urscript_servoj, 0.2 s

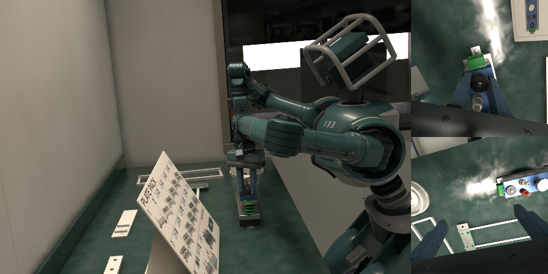R joints 108 42 -71 107 -66 115 -108, 379 -173 1038, 0 0 -100, 0 100 0, 110. L joints 110 31 -98 112 -74 86 141, 385 81 898, 0 0 -100, 88 -47 0, 29. Torso joints 256. Base. Camera 462 1409 1365, 3 -98 -21, -100 -1 -8
servoj([1.8812, 0.7349, -1.2332, 1.8612, -1.1587, 2.0070, -1.8820]) # right
rq_move(0) # right
servoj([1.9133, 0.5401, -1.7084, 1.9576, -1.2885, 1.5036, 2.4666]) # left
rq_move(188) # left
set_torso([0.256])
set_base([0.000, 0.000, 0.0000])

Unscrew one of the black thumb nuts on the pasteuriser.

servoj([1.8822, 0.7357, -1.2322, 1.8606, -1.1576, 2.0081, -1.8830]) # right
servoj([1.9443, 0.5274, -1.7405, 1.9558, -1.2673, 1.4786, 2.8146]) # left
rq_move(255) # left
set_base([0.000, 0.000, -0.0001])
